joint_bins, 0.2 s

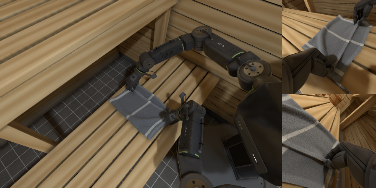R joints 54 75 -70 93 90 -40 -23, 520 -391 27, 4 -6 -100, 83 55 0, 0, tips 12 34 105, 18 47 106, 3 45 106, -11 38 102, -23 40 92. L joints 75 -9 -103 100 46 -81 142, 336 -214 29, -19 -45 -87, -92 -24 32, 0, tips 12 -31 105, 17 -36 103, 3 -42 105, -11 -38 103, -23 -40 92. Torso joints 347. Camera 520 92 756, -5 -52 -85, -100 8 1

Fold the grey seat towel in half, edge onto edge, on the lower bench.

128 128 128 128 128 128 128 0 128 128 128 128 128 128 128 128 128 128 128 128 128 128 128 128 128 128 128 128 128 128 0 128 128 128 128 128 128 128 128 128 128 128 128 128 128 128 128
